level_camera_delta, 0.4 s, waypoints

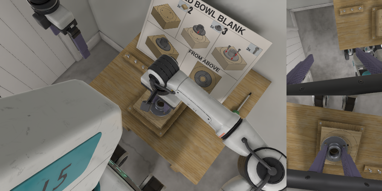R 26 752 238, 0 100 -1, -75 1 66, 40. L -261 603 401, 0 100 0, 76 0 -65, 128. Base. Camera 1641, -5 94 34, 100 5 0

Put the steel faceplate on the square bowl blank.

R489513512501499500490 L500500500500500500500 B500500500
